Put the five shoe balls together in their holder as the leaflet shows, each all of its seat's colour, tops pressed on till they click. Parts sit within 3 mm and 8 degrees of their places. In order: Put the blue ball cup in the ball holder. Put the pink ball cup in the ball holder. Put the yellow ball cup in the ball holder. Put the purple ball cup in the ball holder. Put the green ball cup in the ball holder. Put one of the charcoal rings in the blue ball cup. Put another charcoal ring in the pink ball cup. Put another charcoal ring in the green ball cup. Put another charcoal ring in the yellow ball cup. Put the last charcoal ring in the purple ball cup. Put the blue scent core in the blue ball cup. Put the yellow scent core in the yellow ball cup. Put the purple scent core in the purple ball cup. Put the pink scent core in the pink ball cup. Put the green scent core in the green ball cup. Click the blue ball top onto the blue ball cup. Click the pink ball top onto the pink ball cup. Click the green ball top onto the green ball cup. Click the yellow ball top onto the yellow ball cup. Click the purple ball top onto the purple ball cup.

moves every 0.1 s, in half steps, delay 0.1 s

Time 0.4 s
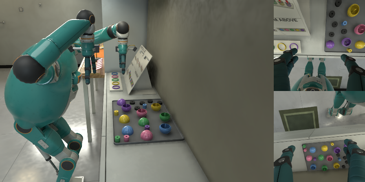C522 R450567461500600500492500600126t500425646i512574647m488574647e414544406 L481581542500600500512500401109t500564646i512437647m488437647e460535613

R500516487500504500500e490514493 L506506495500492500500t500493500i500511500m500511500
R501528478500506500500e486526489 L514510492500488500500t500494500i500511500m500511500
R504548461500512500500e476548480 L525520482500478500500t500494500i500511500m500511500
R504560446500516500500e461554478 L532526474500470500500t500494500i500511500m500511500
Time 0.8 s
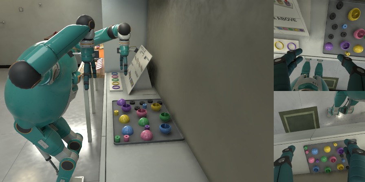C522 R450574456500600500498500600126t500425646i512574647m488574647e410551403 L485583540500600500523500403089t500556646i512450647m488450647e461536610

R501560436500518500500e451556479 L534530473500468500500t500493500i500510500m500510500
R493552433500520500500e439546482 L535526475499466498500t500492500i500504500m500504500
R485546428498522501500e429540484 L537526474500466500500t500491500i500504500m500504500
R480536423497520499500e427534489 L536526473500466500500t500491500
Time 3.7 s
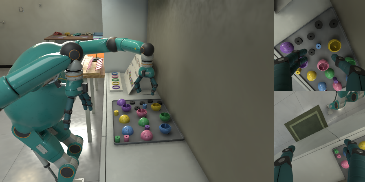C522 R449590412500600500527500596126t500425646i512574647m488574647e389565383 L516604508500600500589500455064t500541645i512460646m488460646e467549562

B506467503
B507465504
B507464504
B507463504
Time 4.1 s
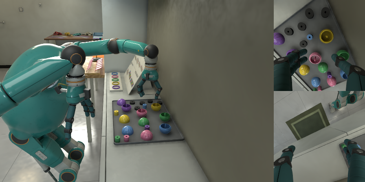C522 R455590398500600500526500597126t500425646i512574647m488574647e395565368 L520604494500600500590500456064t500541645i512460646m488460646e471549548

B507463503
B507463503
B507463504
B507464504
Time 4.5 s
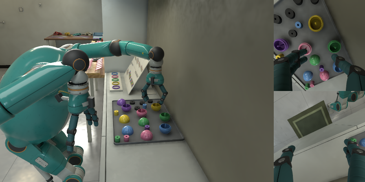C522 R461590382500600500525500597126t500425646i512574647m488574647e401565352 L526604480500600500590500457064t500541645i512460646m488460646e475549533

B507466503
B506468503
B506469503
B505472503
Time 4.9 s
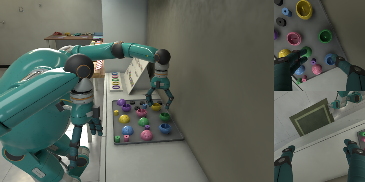C522 R467590368500600500523500597126t500425646i512574647m488574647e407565338 L531604467500600500591500458064t500541645i512460646m488460646e480549519

B505475503
B504478502
B504481502
B503485501
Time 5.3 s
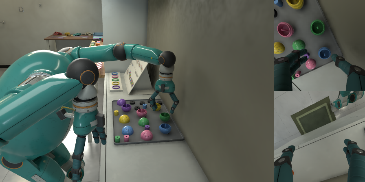C522 R471590358500600500523500597126t500425646i512574647m488574647e412565329 L534604457500600500591500458064t500541645i512460646m488460646e483549510

B502489501
B501493501
hold
hold
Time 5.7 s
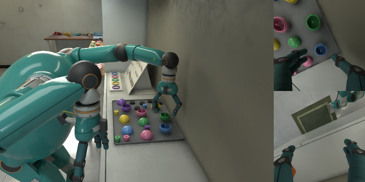C522 R473590355500600500522500597126t500425646i512574647m488574647e413565325 L536604453500600500591500459064t500541645i512460646m488460646e484549507

hold
hold
hold
hold
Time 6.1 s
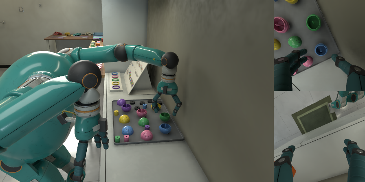C522 R473590355500600500522500597126t500425646i512574647m488574647e413565326 L536604454500600500591500459064t500541645i512460646m488460646e484549507

hold
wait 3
L502516495
L502534490
L504548485
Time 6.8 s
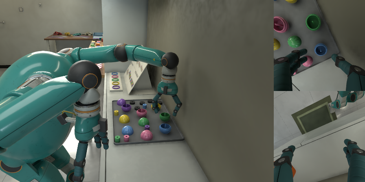C522 R473590355500600500522500597126t500425646i512574647m488574647e413565326 L536607453500600500591500459064t500541645i512460646m488460646e484551506

L503556483500502500500
L502558490
L503552497
L503538501
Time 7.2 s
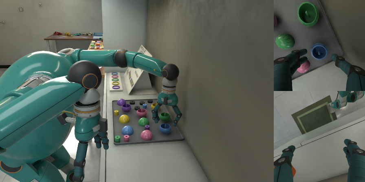C522 R473590355500600500522500597126t500425646i512574647m488574647e413565326 L536619450500600500591500458064t500541645i512460646m488460646e484558503

L500524500
hold
L499502498
hold
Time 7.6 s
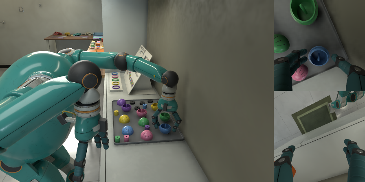C522 R473590355500600500522500597126t500425646i512574647m488574647e413565326 L537623450500600500591500458064t500541645i512460646m488460646e484560503

hold
L500502500t500495500i500505500m500505500
hold
Lt500495500
Lt500495500i500505500m500505500
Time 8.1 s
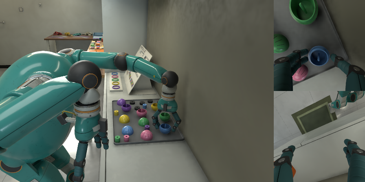C522 R473590355500600500522500597126t500425646i512574647m488574647e413565326 L537623450500600500591500458056t500537645i512464646m488464646e484560503

L498502501t500495500i500505500m500505500
Lt500495500
Lt500500499i500505500m500500501
L499498498t500497499i500501500m500502500
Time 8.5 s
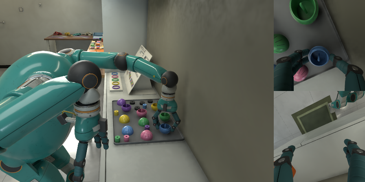C522 R473590355500600500522500597126t500425646i512574647m488574647e413565326 L536623450500600500591500458050t500534646i512467646m488466647e484560504

L497488499t500492498i500504499m500505499
L498476501t500487498i500507499m500509498
L501460502i500508499
L501450502i500509499m500509499
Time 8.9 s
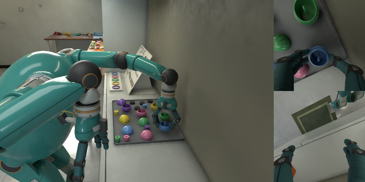C522 R473590355500600500522500597126t500425646i512574647m488574647e413565326 L536618450500600500591500458048t500532645i512467646m488467646e484557504

L500452500
L500460500
L500478500
L500492500
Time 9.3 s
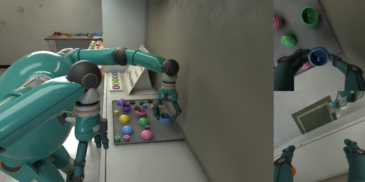C522 R473590355500600500522500597126t500425646i512574647m488574647e413565326 L536610450500600500591500458048t500533645i512468647m488467647e483553503

hold
hold
L483484510500492500500
L462468524500484500500
L442470537500474500500
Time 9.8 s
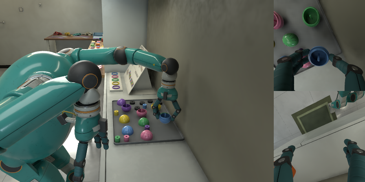C522 R473590355500600500522500597126t500425646i512574647m488574647e413565326 L533607452500600500592500462048t500533645i512468647m488467647e484549511

L429486548500468500500
L427496557501464502500
L431502565499462503500
L438504570499462503500
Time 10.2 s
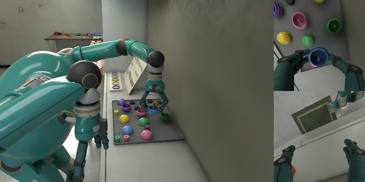C522 R473590355500600500522500597126t500425646i512574647m488574647e413565326 L518604463501600500599499486048t500533645i512468647m488467647e484544533

L444502574501464502500
L448502579501464502500
L451500584501462502500
L455502589501462502500e462484586
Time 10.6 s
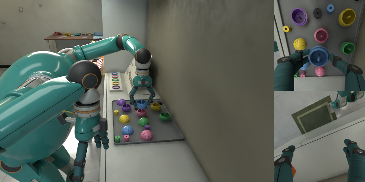C522 R473590355500600500522500597126t500425646i512574647m488574647e413565326 L506605480501600500599499514048t500533645i512468647m488467647e478540553

L462504590501464502500e457488584
L466504593501464502500e452492582
L468504594499464503500e445498582
L470500593499464503500e440496576
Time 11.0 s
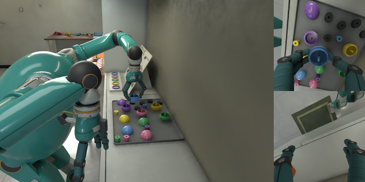C522 R473590355500600500522500597126t500425646i512574647m488574647e413565326 L497605500501600500591499541048t500533645i512468647m488467647e467538572

L470502593501464502500
L474504593503462501500
L479504593501464502500
L479502593501464502500
